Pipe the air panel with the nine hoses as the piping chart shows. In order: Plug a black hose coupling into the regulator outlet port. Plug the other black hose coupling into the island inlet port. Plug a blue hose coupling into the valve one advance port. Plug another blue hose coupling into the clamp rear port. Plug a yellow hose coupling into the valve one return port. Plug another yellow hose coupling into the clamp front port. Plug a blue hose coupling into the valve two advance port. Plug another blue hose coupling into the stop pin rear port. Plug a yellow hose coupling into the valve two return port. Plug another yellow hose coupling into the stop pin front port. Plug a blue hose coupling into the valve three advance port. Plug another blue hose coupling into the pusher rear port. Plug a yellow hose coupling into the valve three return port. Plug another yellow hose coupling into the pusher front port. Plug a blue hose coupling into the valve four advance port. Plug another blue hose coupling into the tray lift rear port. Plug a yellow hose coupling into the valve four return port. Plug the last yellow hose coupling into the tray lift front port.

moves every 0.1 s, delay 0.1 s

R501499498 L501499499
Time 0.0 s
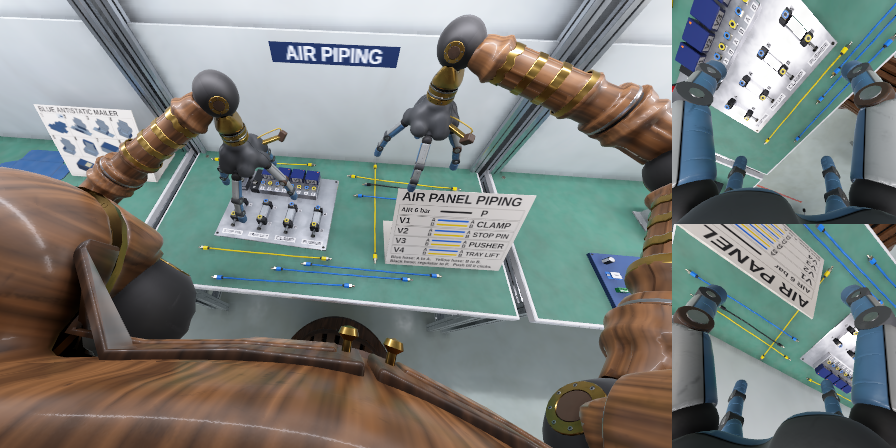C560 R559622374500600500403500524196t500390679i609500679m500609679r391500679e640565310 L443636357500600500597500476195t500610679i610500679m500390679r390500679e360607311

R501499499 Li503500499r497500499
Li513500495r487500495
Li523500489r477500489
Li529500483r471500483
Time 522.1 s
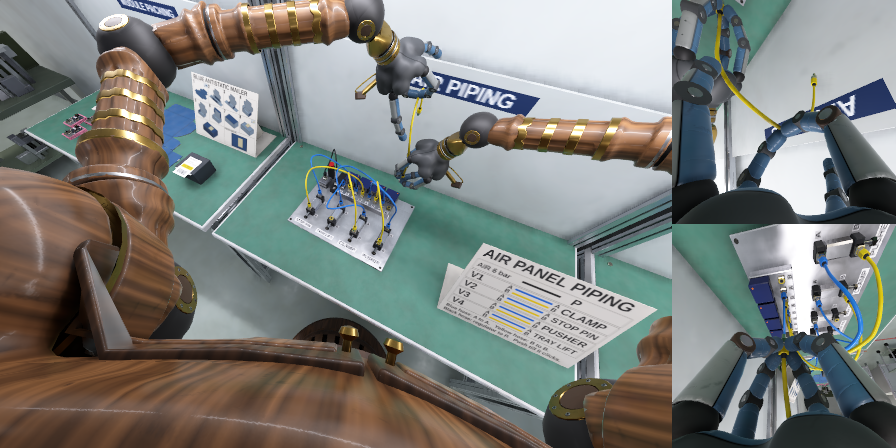C560 R560657386464589528407466488010t500485678i515500678m501515677r485499677e651553296 L559600408567570525437536569000t500508663i616500677m499491663r385500677e411556361

R497529500498505497500 L495536502506517497500
R497529500498505496500e487512517 L495537502506517497500e494544497
R498529500499505496500e487511516 L495537502507517497500e497543496
R497529500499505497500e487514515 L495535503507517497500e503545496
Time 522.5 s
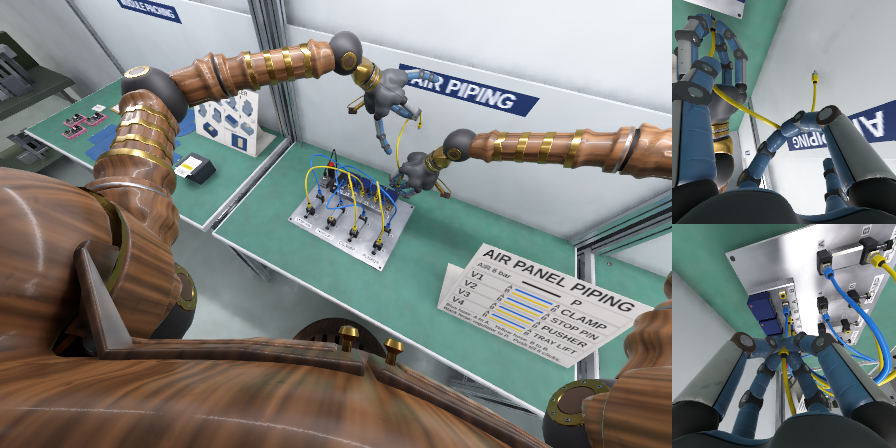C560 R559671387470591528405470496010t500486678i515500678m501515677r485499677e647558302 L557616409575565513459530586000t500508663i616500677m499491663r385500677e407575360

R497529500499505497500 L495535502506518497500e506546495
R497529500499505497500 L496536502506517497500e510543495
R498528500499504497500 L497536502507517497500
R498527499499503497500 L497535502506516498500
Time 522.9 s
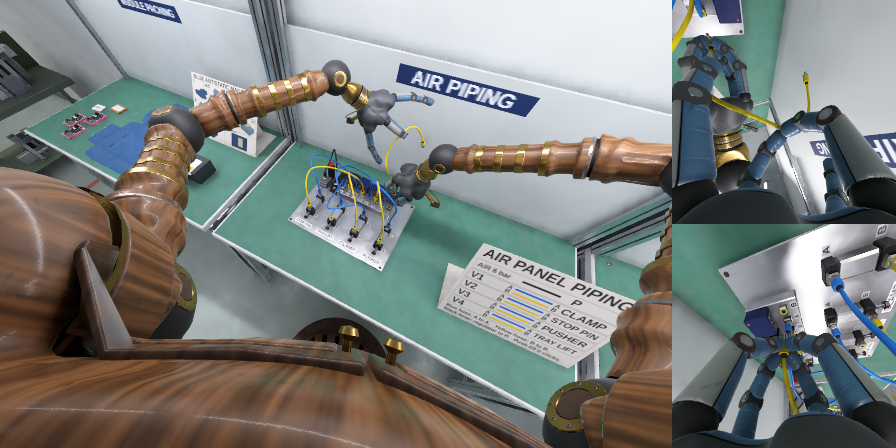C560 R558685387476593528403474503010t500486678i515500678m501515677r485499677e642566307 L555632410579561498486522596000t500508663i616500677m499491664r385500677e410594357

R499522499500502498500 L497528501505513498500
R499516499 L498519500504509499500e513516499
R500509499i482497489m496483490r517505490 L499512499503506499500e511507501
R500505498500501500500 L500507499502504500500e510505501
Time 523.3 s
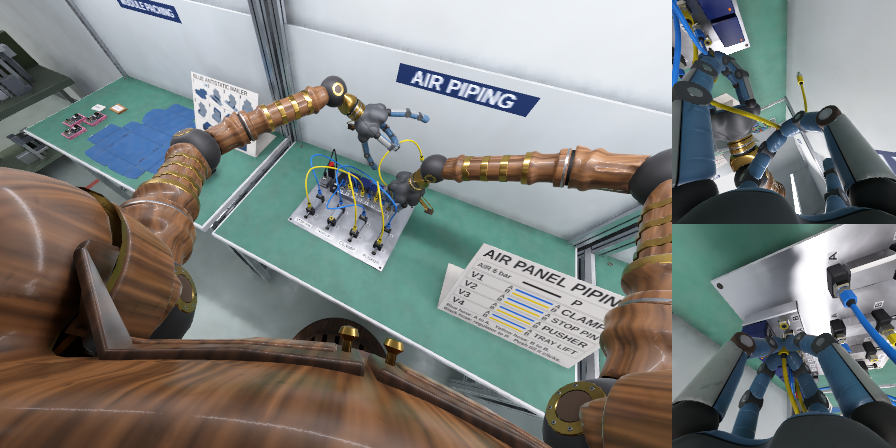C560 R558693387478593528403476505010t500486678i515500678m501515678r485499677e640571308 L554642410580559489502517599000t500508663i616500677m499490664r385500677e414602355

R500502498 L499503499501502500500e508504501
hold
hold
L500499499
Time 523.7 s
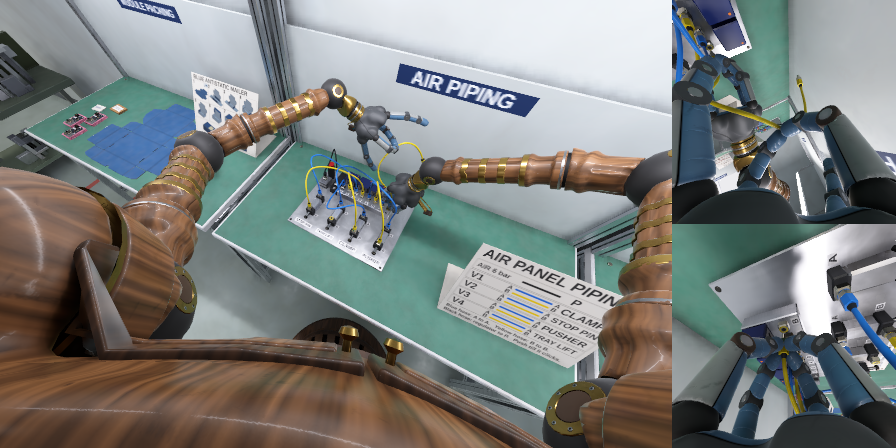C560 R558694387478593528403476506010t500486678i515500678m501515678r485499677e640572309 L554643410580559487503516599000t500508663i616500677m499490664r385500677e415603355

hold
hold
L501499498
R501499499
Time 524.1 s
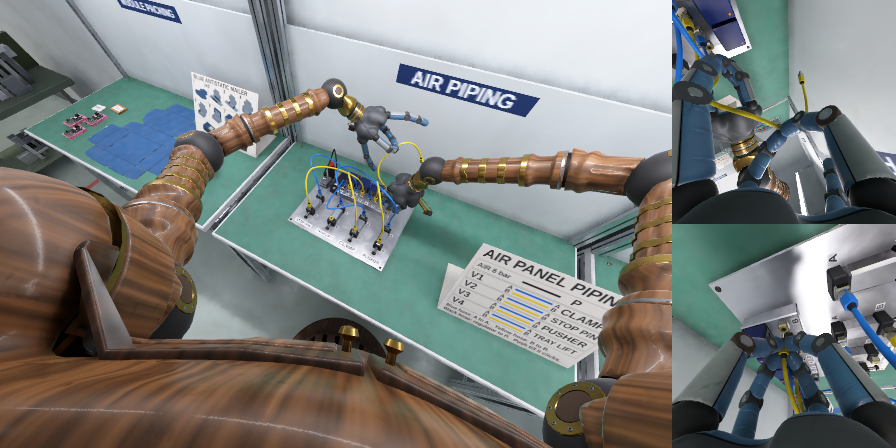C560 R558694387478593528403476506010t500486678i515500678m501515678r485499677e640572309 L555643410579559488503516599000t500508663i616500677m499490664r385500677e415603355

L501499498
hold
L500499499
hold
